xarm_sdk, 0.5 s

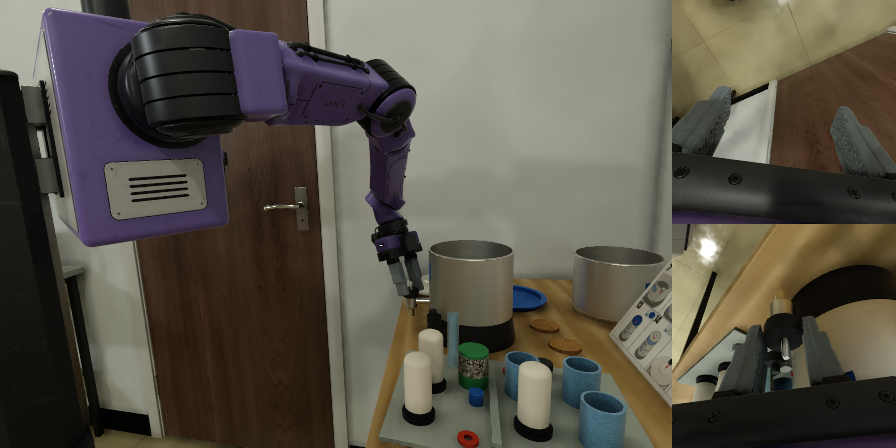R 559 -108 98, -3 -36 -93, 100 -8 -1, 35. L 325 385 313, 0 0 -100, 0 100 0, 94. Base. Camera -81 -647 398, 62 77 -17, 77 -64 -6
right.set_servo_cartesian([559.1, -108.1, 98.5, -179.7, 20.9, 85.6])
right.set_gripper_position(318)
left.set_servo_cartesian([325.2, 385.5, 312.5, -179.9, -0.1, 179.9])
left.set_gripper_position(850)
base.move(0.0, 0.0, 0.0)

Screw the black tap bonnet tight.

right.set_servo_cartesian([560.1, -108.0, 98.4, -179.9, 20.9, 70.9])
right.set_gripper_position(277)
left.set_servo_cartesian([325.3, 385.3, 312.5, -179.9, -0.2, 179.9])
base.move(0.3, 0.0, 0.0)
